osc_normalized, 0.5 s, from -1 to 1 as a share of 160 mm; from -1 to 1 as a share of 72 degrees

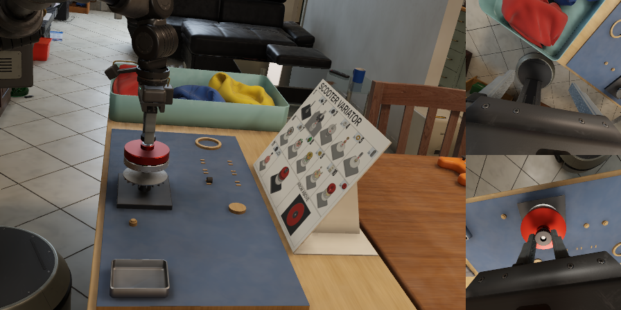R 286 -563 160, 0 0 -100, 31 95 0, 30. L 386 -28 324, 0 0 -100, 0 -100 0, 110. Base. Camera -190 -1580 623, 52 75 -40, 85 -52 13

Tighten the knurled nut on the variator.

[-0.003, 0.003, -0.003, 0.000, 0.000, 0.000, 0.14, 0.000, 0.000, 0.000, 0.000, 0.000, 0.000, -1.00, 0.000, 0.000, 0.000]
